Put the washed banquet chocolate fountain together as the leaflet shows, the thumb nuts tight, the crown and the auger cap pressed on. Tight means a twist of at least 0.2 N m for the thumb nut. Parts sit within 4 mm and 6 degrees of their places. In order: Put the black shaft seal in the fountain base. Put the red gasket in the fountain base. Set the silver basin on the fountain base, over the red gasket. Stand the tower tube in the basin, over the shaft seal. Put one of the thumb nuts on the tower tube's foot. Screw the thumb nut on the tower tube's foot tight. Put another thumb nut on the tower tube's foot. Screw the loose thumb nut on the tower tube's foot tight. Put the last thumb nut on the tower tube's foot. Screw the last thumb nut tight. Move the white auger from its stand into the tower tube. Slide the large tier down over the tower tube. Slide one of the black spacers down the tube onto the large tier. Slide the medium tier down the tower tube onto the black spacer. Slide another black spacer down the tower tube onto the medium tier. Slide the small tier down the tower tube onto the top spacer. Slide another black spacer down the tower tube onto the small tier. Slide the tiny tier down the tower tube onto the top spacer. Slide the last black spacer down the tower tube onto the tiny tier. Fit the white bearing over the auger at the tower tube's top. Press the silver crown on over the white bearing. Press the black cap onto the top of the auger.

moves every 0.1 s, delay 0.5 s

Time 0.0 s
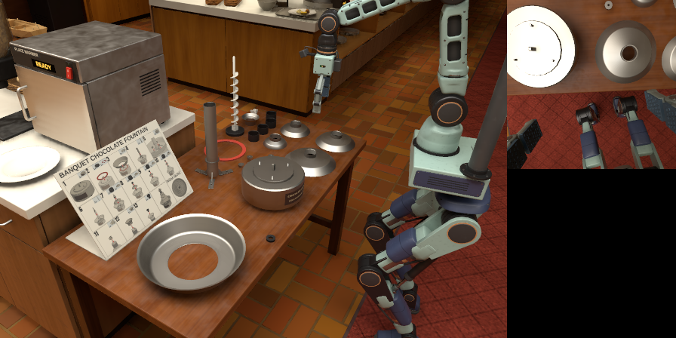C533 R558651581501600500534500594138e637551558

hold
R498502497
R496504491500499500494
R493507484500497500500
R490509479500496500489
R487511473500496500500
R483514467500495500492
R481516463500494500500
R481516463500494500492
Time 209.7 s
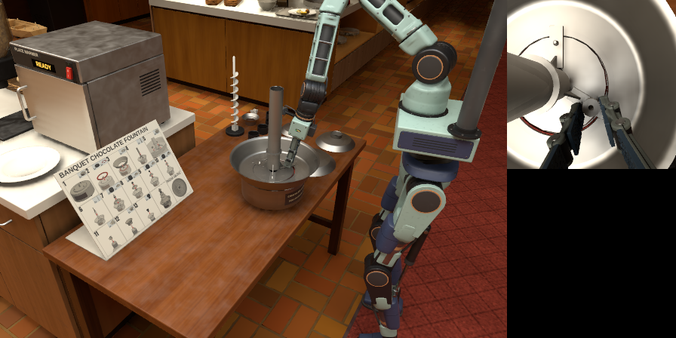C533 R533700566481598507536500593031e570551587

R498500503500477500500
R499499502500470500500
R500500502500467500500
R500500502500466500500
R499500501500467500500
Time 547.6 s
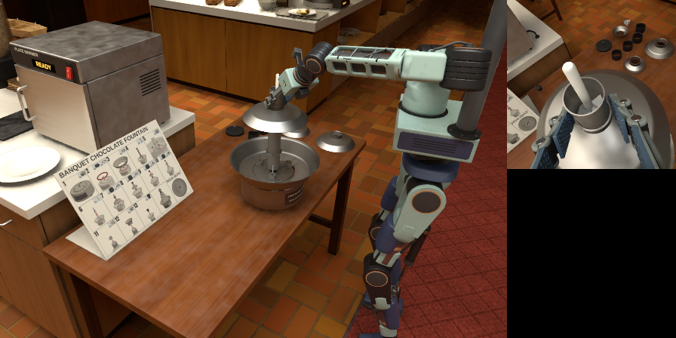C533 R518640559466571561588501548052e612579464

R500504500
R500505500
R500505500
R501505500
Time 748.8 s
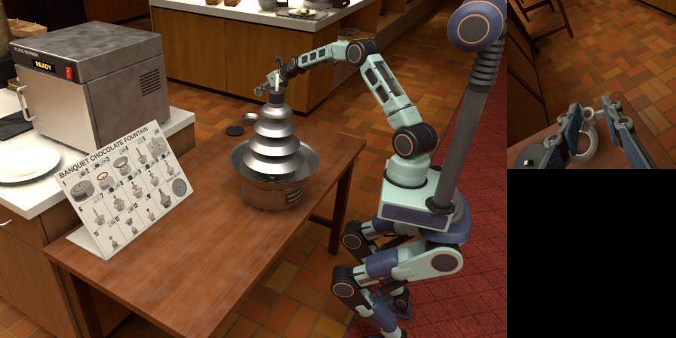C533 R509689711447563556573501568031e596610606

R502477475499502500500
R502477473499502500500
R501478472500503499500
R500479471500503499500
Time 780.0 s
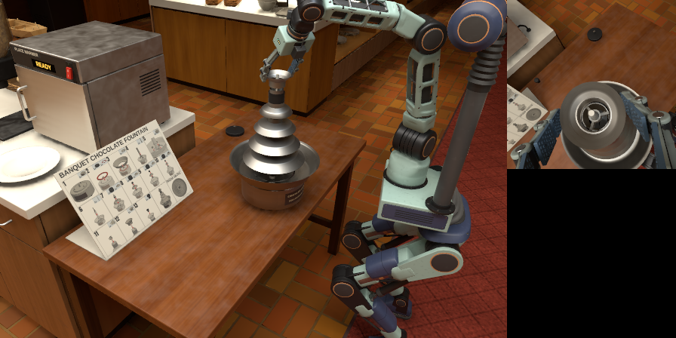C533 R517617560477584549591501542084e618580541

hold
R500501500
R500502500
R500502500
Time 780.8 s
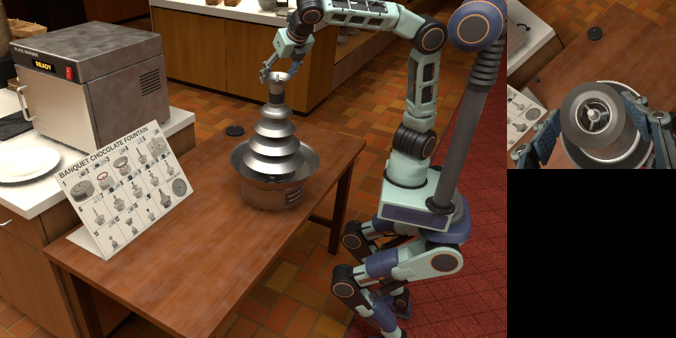C533 R517619560477584549591501542084e619580542

hold
R500501500
R500502500
R500502500
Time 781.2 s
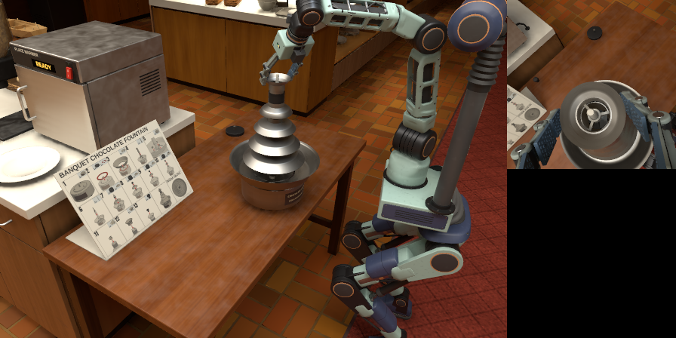C533 R517620561477584549591501542084e619580542

R500502500
R500502500
R500502500
R501502500
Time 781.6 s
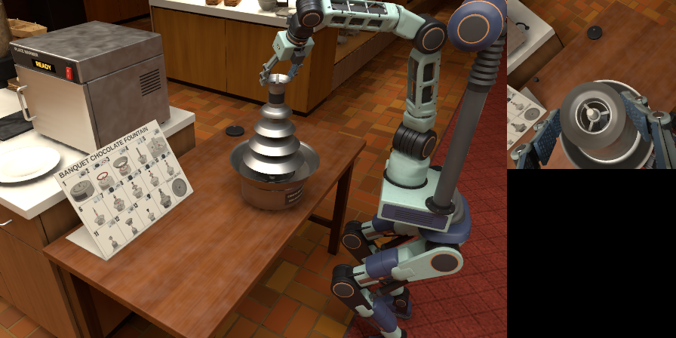C533 R517621561477584549591501542084e619580542

R500503500
R500500500
hold
hold
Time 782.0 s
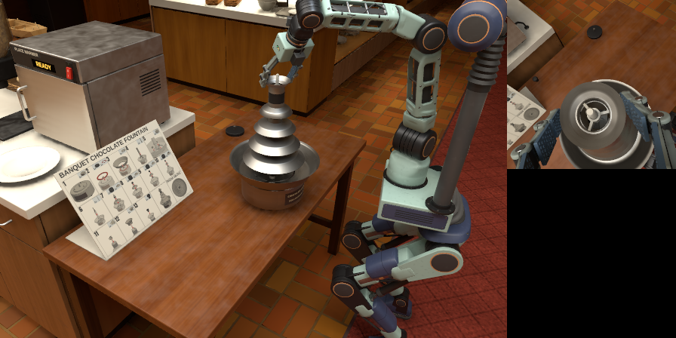C533 R517621560477584549591501542084e619580542

hold
hold
hold
hold
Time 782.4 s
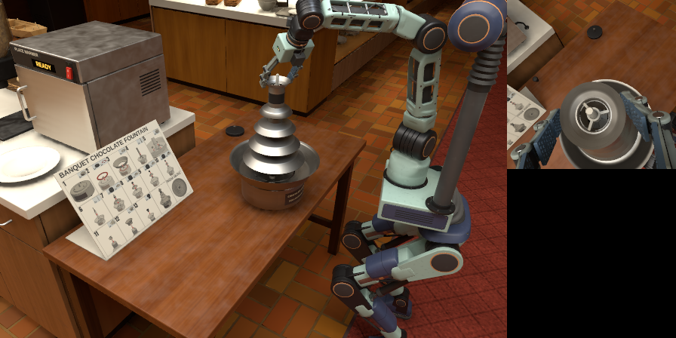C533 R517622560477584548591501542084e619580542

R500500500
R500501500
hold
R500502501
hold
R500503501
hold
hold
hold
hold
R500502500
R500501500
hold
R500500501
R500499501
R500498500
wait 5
R500499500
R500500500500500500517
hold
hold
hold
hold
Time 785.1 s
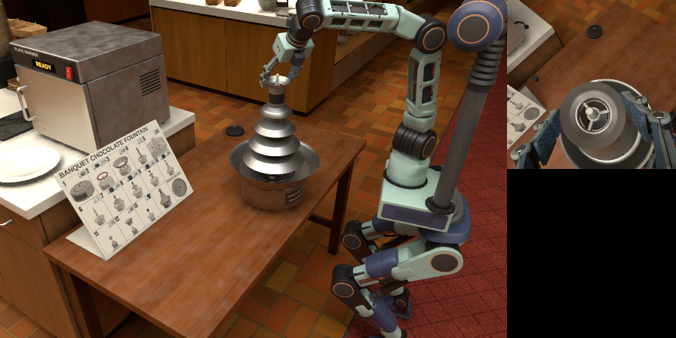C533 R517622560477584548591501542084e619580542

hold
R501499500
R501496500
R500493500
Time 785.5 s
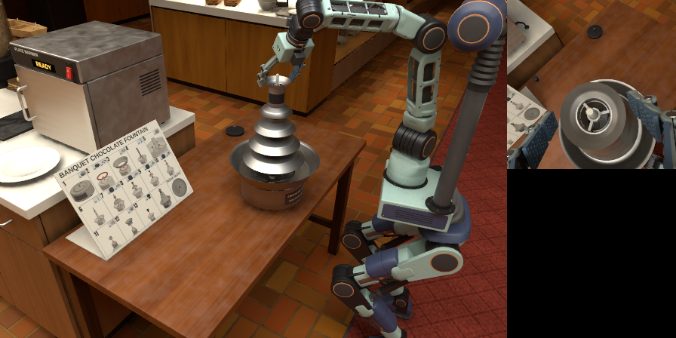C533 R517622560477584548591501542101e619580542

R500492500
R500488500
R500484501
R499480502
R499479503
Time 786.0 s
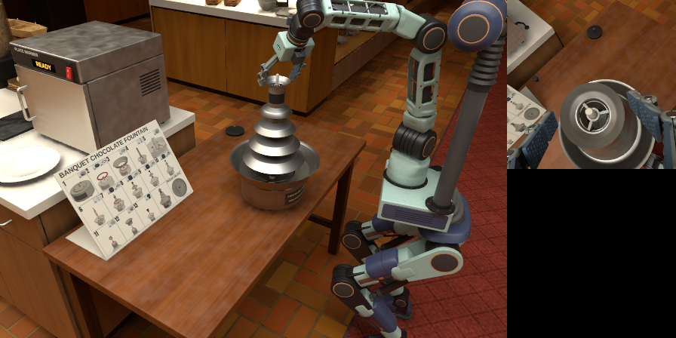C533 R517620560477584548591501542101e619580542

R498479503
R498481504
R499486503
R499491502
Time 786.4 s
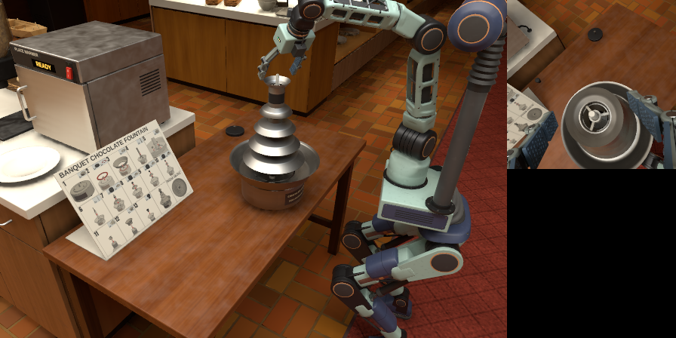C533 R517613561477584548591501542101e617581541

R499495501
hold
hold
hold
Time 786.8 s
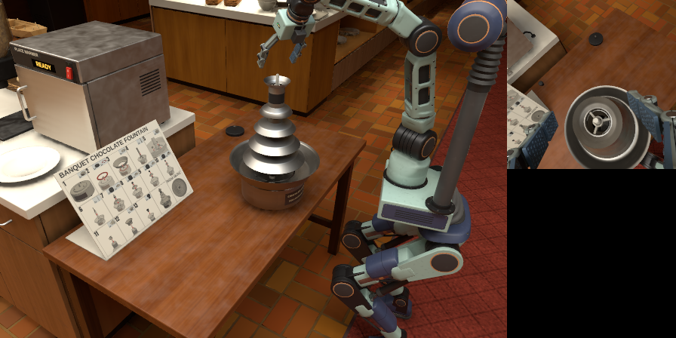C533 R517605562477585548591501542101e614581539

B501498500
B505493500
B510486500
B516480500
B520474500
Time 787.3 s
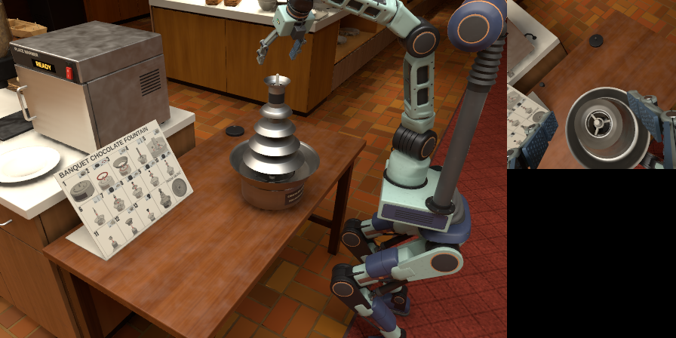C533 R516604562477584548591501542101e613582539

B522470500
B524468500
B525467500
B524468500
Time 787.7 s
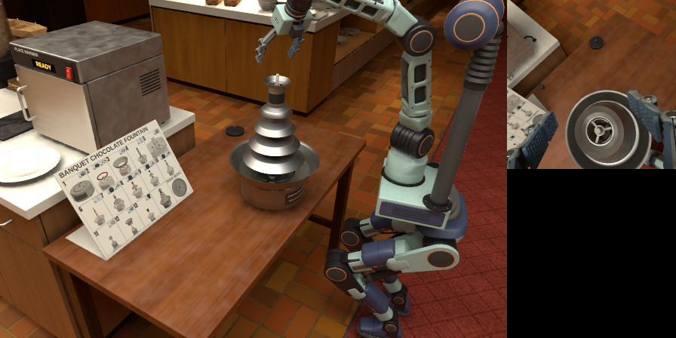C533 R514604569477584549591501542101e611582545

B521471500
B518475500
B514481500
B509488500
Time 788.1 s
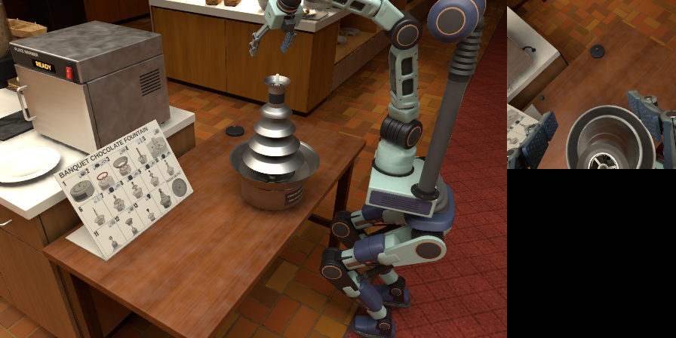C533 R509604585477584548591501542101e606582562

B504495500
hold
hold
hold
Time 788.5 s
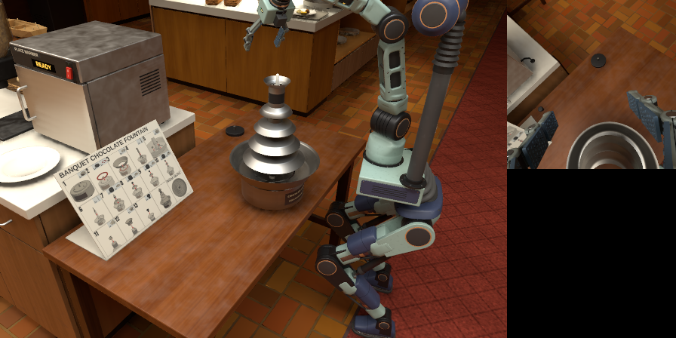C533 R505604599477584548591501542101e602582575

hold
R497502503500498500468
R494504507501495501500
R491507511501492501500
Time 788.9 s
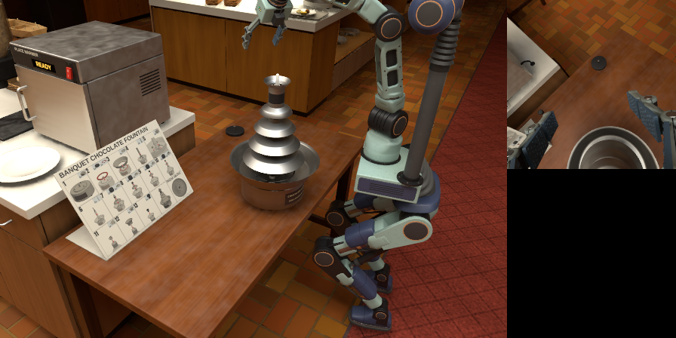C533 R505604600477584548591501542101e601582576

R488508514501489501500
R484510518501486501500
R481512522501483502500
R481513522501482502500
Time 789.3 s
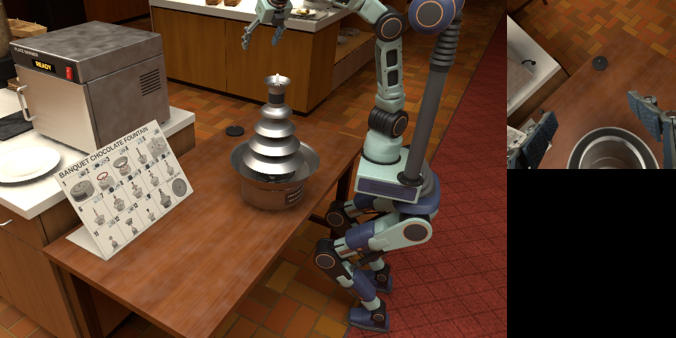C533 R503605601475584548589501545093e602581577

R481512522502483502500
R480512522502483502500
R480513521502482503476
R480517519501482503500
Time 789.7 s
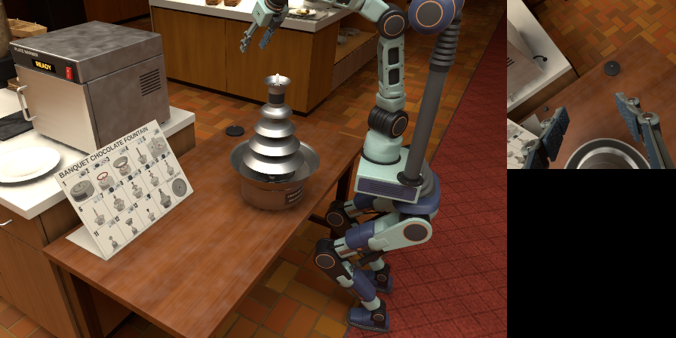C533 R497609609464583543578501562069e606580581

R481521516501483502500
R482526511501483502500
R483531507501483503500
R483535504500483503500
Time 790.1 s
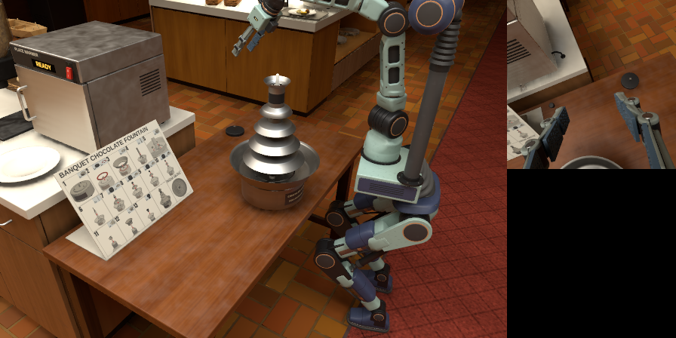C533 R488615618452581534559501581069e608580585

R483539500500484503500
R484540499500484503500
R485540499500484502500
R484542499500483502500
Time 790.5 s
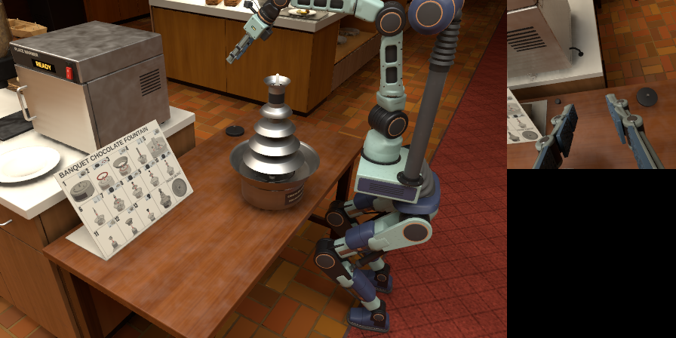C533 R481626623442579522537501593045e606580586

R484542498500483502500
R484540499500484503500
R483539499500484503500
R483539498500484502500
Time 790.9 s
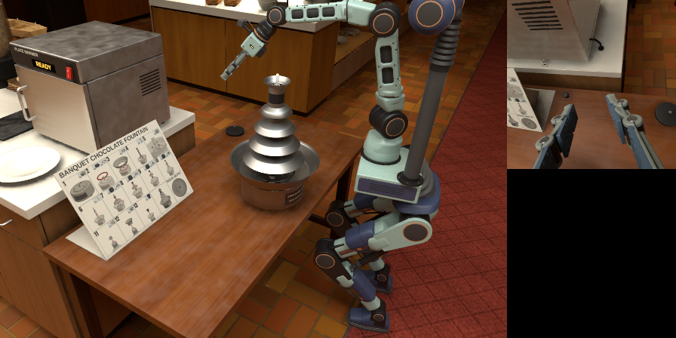C533 R474643623436577507513502599045e600581587

R482539496500485502503e468516514
R481537494500487502500
R479534492500489502496
R477531489500491501500
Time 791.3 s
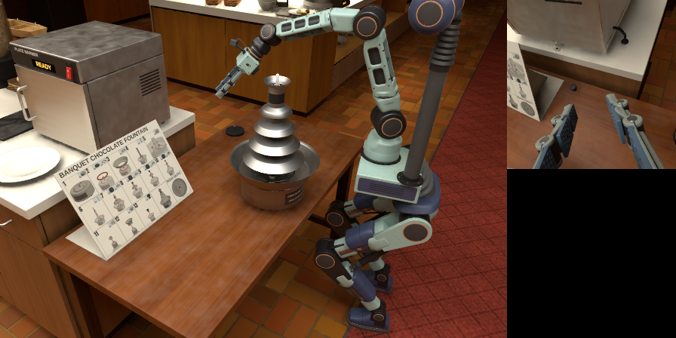C533 R467661623434574491488502599045e589585591

R475529487500493501500
R474528486500494501500
R476526487500495500500
R485516491500497500500
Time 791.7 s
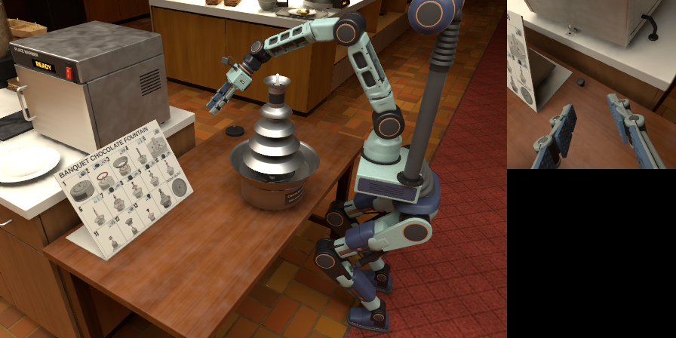C533 R459677621435573478469501595048e575593598

R495505496
hold
hold
R489511494500498500500
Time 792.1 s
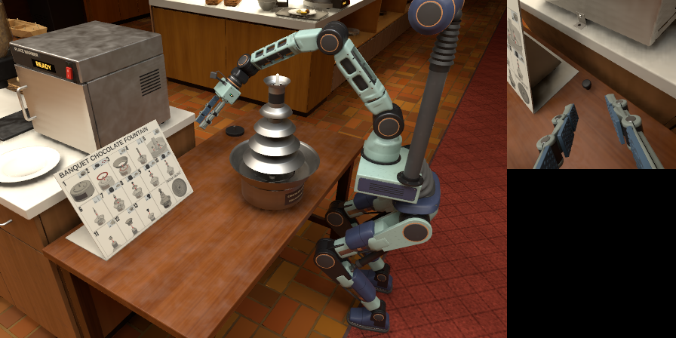C533 R448690615438573472459501591043e563602601

R478522488500496500500
R474529485500495500500
R476525487500496501500e477527499
R479523488500497501500
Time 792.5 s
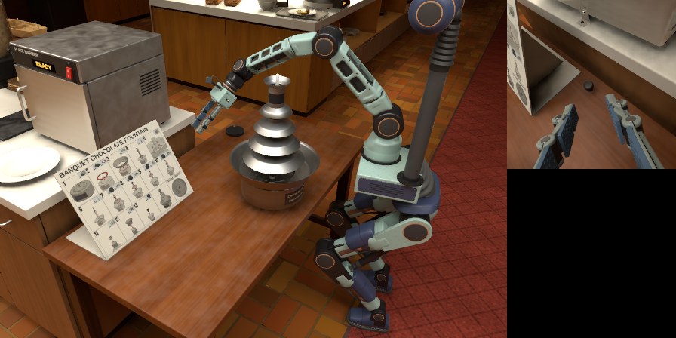C533 R447691614438573471459501591043e562603601

R480523489500498500500
R483520491
R486519492500500501500
R489516493
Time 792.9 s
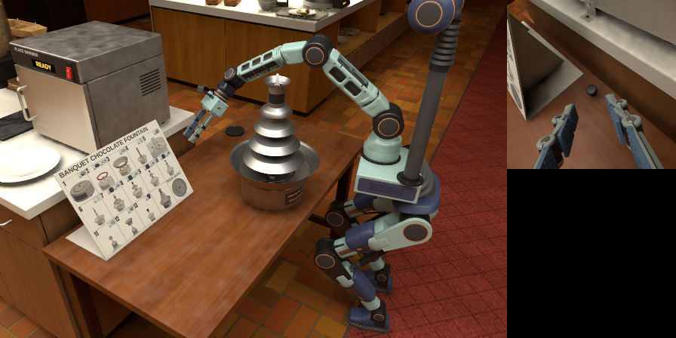C533 R437701609440573467453501588043e552614602

R491513495
R493510496500500500500
R495507498
R498504499
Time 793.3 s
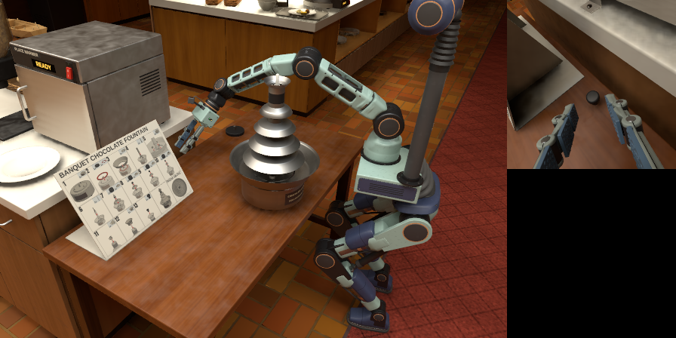C533 R429710605441573466451501587043e545624602

hold
hold
hold
R499502500500500500496
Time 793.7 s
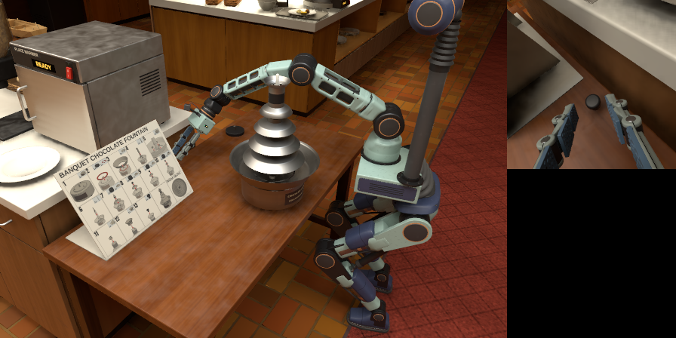C533 R426715603441573466451501587043e542629601

R497504499
R496507497
R495509496
R493511496
R492512496
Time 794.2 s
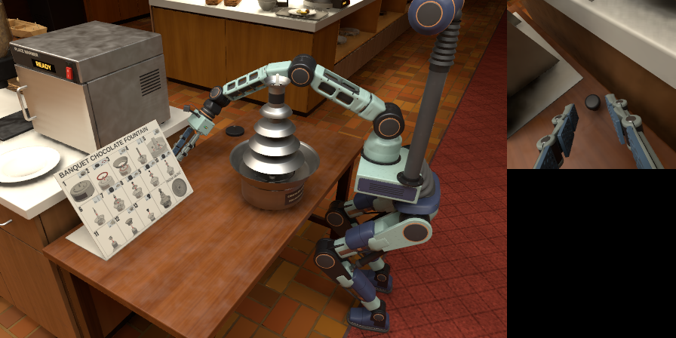C533 R426716603440573466451501587043e542629601

R492513496
R493512496
R494511496
R494509496
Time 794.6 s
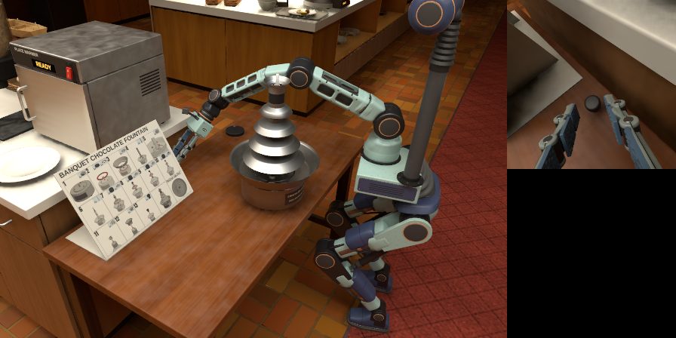C533 R424719602441573466451501587039e540633601

R496507497
R497505498
R498503499
R498502499
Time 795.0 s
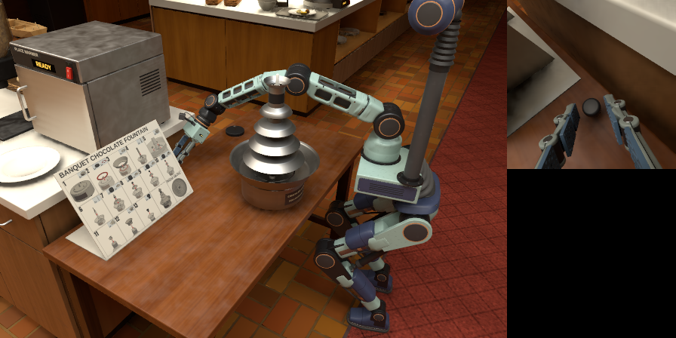C533 R420724600441573466451501587039e538639601

hold
hold
hold
R500500500500500500473
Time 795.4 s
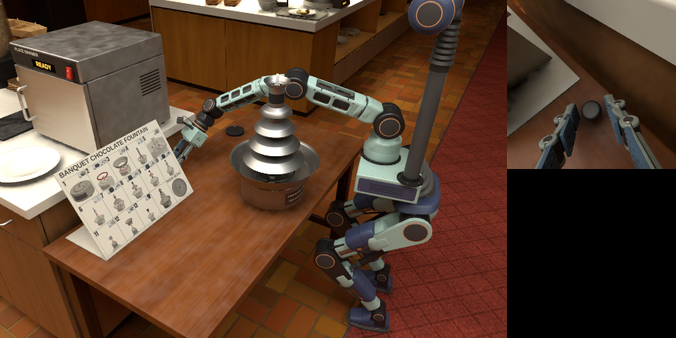C533 R419727599441573466451501587039e537641601

hold
hold
hold
hold
hold
